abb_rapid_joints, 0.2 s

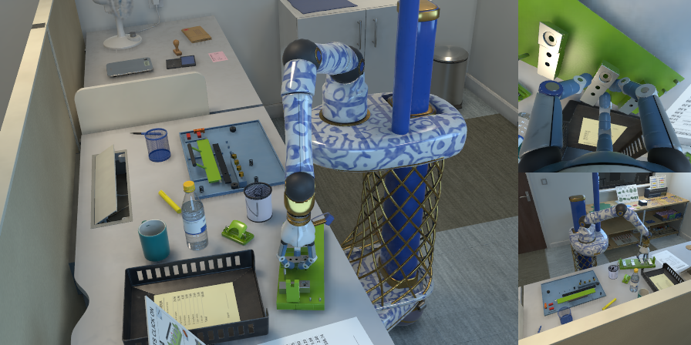R joints -48 60 17 84 -28 42 6, 344 439 61, 4 -7 -100, 30 95 -5, 23, tips 0 -29 147, 11 8 144, -13 8 144. Torso joints 593. Base. Camera 635 1588 1106, -15 -83 -54, -97 22 -6
MoveAbsJ [-47.9,60.1,16.8,84.1,-28.1,42.5,6.0], vmax, fine, tool0;
g_MoveTo 22.8;
Set_thumb [0.0,-29.0,147.2];
Set_index [10.9,8.0,144.3];
Set_middle [-13.3,7.9,144.2];
Set_torso [593.2];
Set_base [0.0,0.0,0.0];

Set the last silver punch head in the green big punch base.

MoveAbsJ [-48.7,60.7,16.5,82.9,-28.4,43.8,6.0], vmax, fine, tool0;
g_MoveTo 7.8;
Set_thumb [0.0,-16.4,142.8];
Set_index [10.8,0.7,142.5];
Set_middle [-13.6,2.7,143.0];
Set_base [0.1,-0.1,0.0];
